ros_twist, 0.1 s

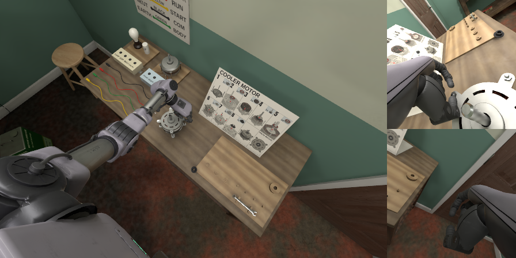R 264 -416 196, 0 0 -100, 99 -15 0, 8, tips 15 30 109, 22 63 109, 5 43 74, -11 40 66, -27 38 59. L 476 330 75, 2 -8 -100, -27 96 -8, 7, tips 16 -30 109, 22 -62 110, 5 -43 74, -11 -40 66, -27 -38 60. Base. Head 40 69. Camera 203 36 949, 28 23 -93, 65 -76 0

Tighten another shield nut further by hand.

right_twist: {linear: {x: 0.000, y: 0.000, z: 0.000}, angular: {x: 0.00, y: 0.00, z: 0.00}}
right_gripper: {position: 0.008}
right_thumb: {thumb_x: 0.000, thumb_y: 0.000, thumb_z: 0.000}
right_index: {index_x: 0.000, index_y: 0.000, index_z: 0.000}
right_middle: {middle_x: 0.000, middle_y: 0.000, middle_z: 0.000}
right_ring: {ring_x: 0.000, ring_y: 0.000, ring_z: 0.000}
right_little: {little_x: 0.000, little_y: 0.000, little_z: 0.000}
left_twist: {linear: {x: 0.004, y: -0.001, z: -0.025}, angular: {x: 0.00, y: 0.00, z: 0.00}}
left_gripper: {position: 0.008}
left_thumb: {thumb_x: 0.000, thumb_y: 0.000, thumb_z: 0.000}
left_index: {index_x: 0.000, index_y: 0.000, index_z: 0.000}
left_middle: {middle_x: 0.000, middle_y: 0.000, middle_z: 0.000}
left_ring: {ring_x: 0.000, ring_y: 0.000, ring_z: 0.000}
left_little: {little_x: 0.000, little_y: 0.000, little_z: 0.000}
cmd_vel: {linear: {x: 0.000, y: 0.000}, angular: {z: 0.00}}
head: {pan: 0.00, tilt: 0.00}
